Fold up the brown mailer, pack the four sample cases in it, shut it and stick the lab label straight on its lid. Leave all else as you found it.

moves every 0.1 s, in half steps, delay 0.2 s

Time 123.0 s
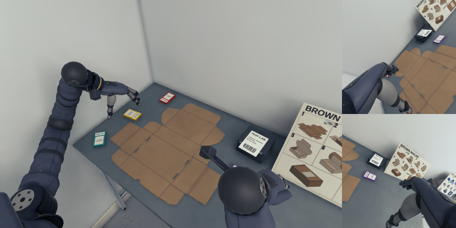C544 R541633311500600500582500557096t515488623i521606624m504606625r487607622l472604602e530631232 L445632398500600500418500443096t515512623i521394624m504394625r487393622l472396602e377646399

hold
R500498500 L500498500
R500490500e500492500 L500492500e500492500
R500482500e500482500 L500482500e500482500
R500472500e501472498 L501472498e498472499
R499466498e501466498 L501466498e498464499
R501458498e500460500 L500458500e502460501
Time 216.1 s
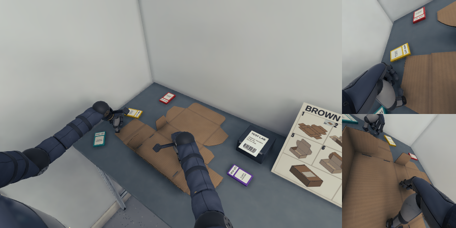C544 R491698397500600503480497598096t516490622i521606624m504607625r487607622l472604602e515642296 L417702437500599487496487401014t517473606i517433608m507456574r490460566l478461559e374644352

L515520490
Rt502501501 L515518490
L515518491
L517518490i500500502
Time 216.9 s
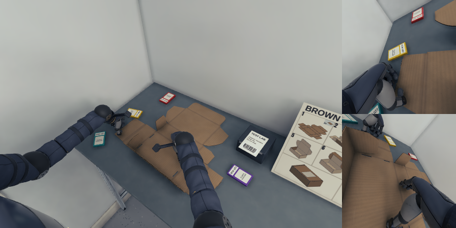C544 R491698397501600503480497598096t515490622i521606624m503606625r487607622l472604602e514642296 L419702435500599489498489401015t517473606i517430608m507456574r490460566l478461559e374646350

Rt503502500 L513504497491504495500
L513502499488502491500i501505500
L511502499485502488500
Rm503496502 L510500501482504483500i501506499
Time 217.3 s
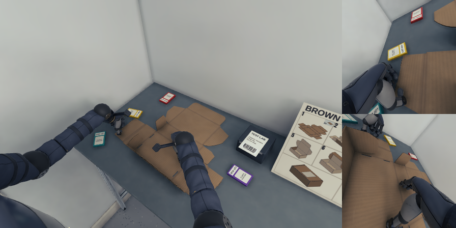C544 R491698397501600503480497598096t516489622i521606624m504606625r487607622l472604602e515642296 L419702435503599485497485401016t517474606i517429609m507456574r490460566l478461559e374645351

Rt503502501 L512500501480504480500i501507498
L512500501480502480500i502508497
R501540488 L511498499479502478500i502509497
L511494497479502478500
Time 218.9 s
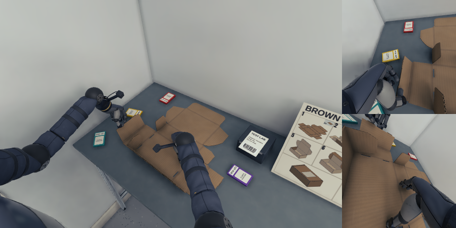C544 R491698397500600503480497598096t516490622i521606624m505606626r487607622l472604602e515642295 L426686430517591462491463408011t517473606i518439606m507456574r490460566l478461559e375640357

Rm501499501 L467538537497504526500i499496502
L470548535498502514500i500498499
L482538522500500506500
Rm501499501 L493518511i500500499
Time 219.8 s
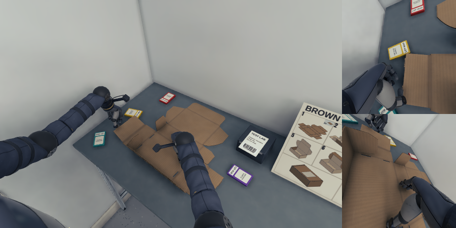C544 R491698397500600503480497598096t515489622i521606624m504606625r487607622l472604602e514642296 L417695437499592460497460408014t517473606i517433608m507456574r490460566l478461559e380635363

L503504505
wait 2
L504526499
R501540490 L508542492
L514534487
L518514488
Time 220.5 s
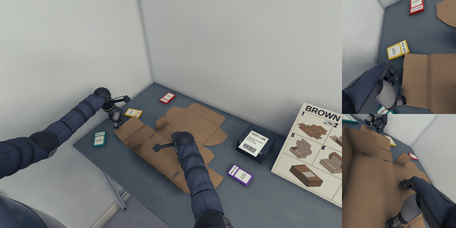C544 R491698397500600503480497598096t515490622i521606624m504606625r487607622l472604602e515642296 L418699436499592460497460408014t517473606i517433608m507456574r490460566l478461559e381636362

L522506487
Rm501500501 L522502487500500500500
L519488491512500501500
L517472492525500500500
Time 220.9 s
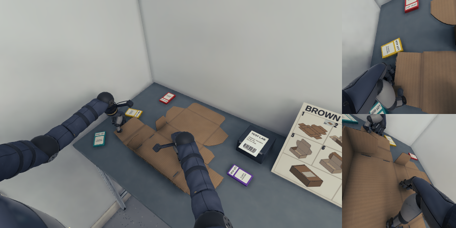C544 R491698397500600503480497598096t516490622i521606624m504606625r487607622l472604602e515642296 L421700432499592460497460408014t517473606i517433608m507456574r490460566l478461559e381638360

L517460490532500498500m499500501
L520452487532502498500i500502499e454520469
Rm502501501 L525444484523502498500
L530440479513500499500i501503498
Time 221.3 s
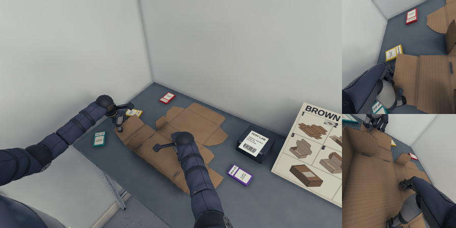C544 R491698397500600503480497598096t515489622i521606624m504606625r487607622l472604602e515642296 L425691430499598481497481402015t517473606i517431609m506457573r490460566l478461559e373643353

L538440473i501505497
L544442466i502506496
L550448461i502507495m500500503
Rm501501502 L552456460
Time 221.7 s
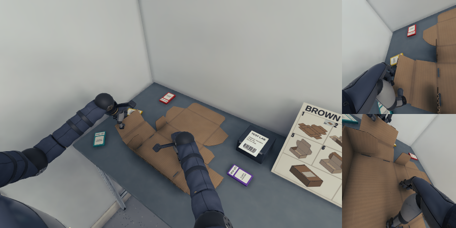C544 R491698397500600503480497598096t516490622i521606624m504606625r487607622l472604602e515642296 L432678424500599487497487401014t517474606i517432608m506457574r490460566l478461559e373644353

L557468455m501500500
L562480452
L562492452i500501500
Rm501501501 L562500454
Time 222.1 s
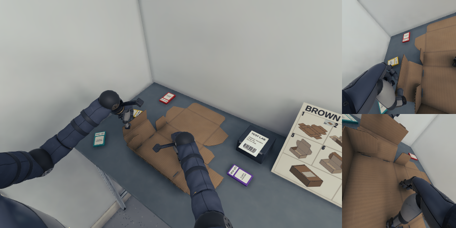C544 R491698397500600503480497598096t515490622i521606624m504606626r487607622l472604602e515642295 L443670413500599487497487401013t517473606i518435606m507457575r490460566l478461559e380645352

L560512454i499500501
L554518459i499500501e530508487
L535516476
Li499500501
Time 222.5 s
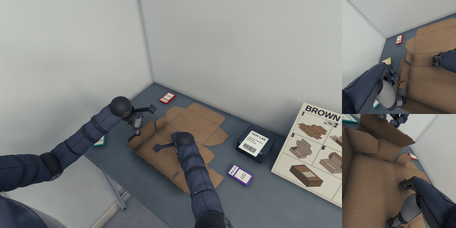C544 R491698397500600503480497598096t516490622i521606624m504606626r487607622l472604602e515642295 L455670402500599487497487401013t517473606i518435607m507457575r490460566l478461559e388648349

L502506507i499499501
Rm501501500
L502506507
hold
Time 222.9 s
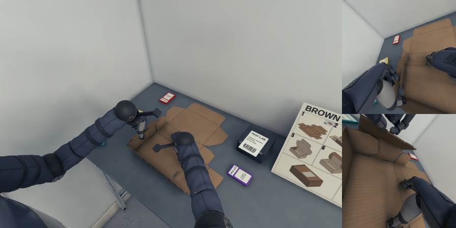C544 R491698397500600503480497598096t515490622i521606624m504606626r487607622l472604602e515642295 L457671401500599486496486401013t517473606i517434608m507457575r490460566l478461559e389648349

L504506507i499499500
L504506507
hold
Li499499500
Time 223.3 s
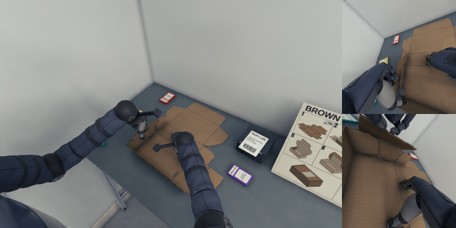C544 R491698397500600502480498598096t515490622i521606624m504607625r487607622l472604602e515642296 L457671401500599486496486401013t517473606i517433608m507457575r490460566l478461559e389648349

Rm501500502 Li499499501
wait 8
Li500500499
R500538492 L497504510
R500522492494502500500 L470496534
R501504490496506501500 L440488561
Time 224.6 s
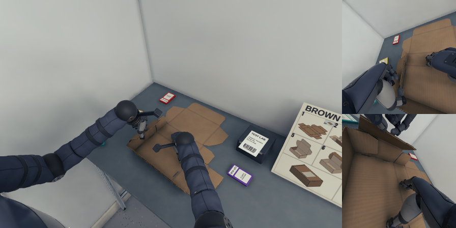C544 R491698397500600503480497598096t515490622i521606624m504606625r487607622l472604602e515642296 L457671401500599486496486401014t517473606i517433607m507457575r490460566l478461559e389648349

R500484494498506501500 L422494576
R501464498498508499500 L418506575
R501448498500508500500t498498500m500498499 L424512567i500501501
R502448494502506501500t497497500m499499499 L436510555500502500500
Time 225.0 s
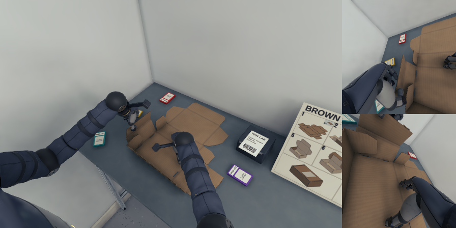C544 R491695396500600502484498599096t518491623i521606624m505607627r487607622l472604602e516643294 L442671416499599486496486401014t517474606i517433607m507457575r490460566l478461559e380645353

R502452492502506501500 L465480532502508499500
R501456488502508501500 L497448510502518499500
R501458482502508501500 L520452495502528499500
R501460473502508501500 L527478491502534499500
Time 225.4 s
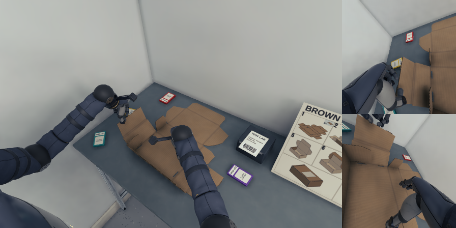C544 R491684394500600503489497599096t516488623i521606624m504606626r487607622l472604602e518643292 L434666423499599486490486401013t517474606i517433608m507457575r490460566l478461559e374641356

R500464469502508499500 L530496489503538497500
R499470465502506499500 L530500489501540496500
R500474463502506501500 L530502489501540496500
R501476459502506501500 L529502491503538497500
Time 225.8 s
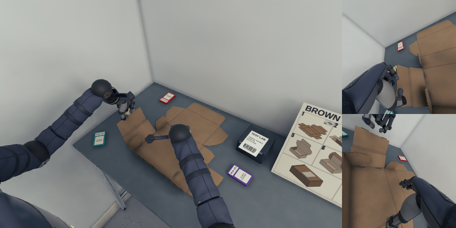C544 R491676388501600506495494600096t516488623i521606624m504606626r487607622l472604602e520645287 L441664421497599488463488408013t517474606i517433608m507457575r490460566l478461559e373640357

R499476458502506501500 L529502491503538497500
R499478458500506500500 L530502489501538496500
R499478458500506500500 L528504489501540496500
R499480458502508501500 L528506489503540497500
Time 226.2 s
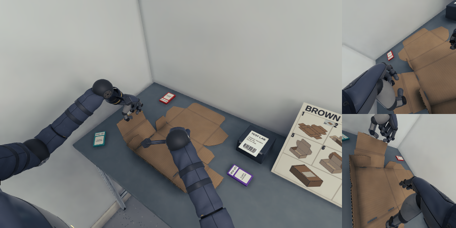C544 R491671379501600507499493600096t516488623i521606624m504606626r487607622l472604602e523647281 L447664419496600491438490422013t517474606i517433608m507457575r490460566l478461559e374639358

R495482455502508501500e512506470 L526506488503538497500
R493486455502506501500 L528504487501538496500
R493488455502506501500 L528506487501538496500
R491492454501506498500 L526508486503538497500
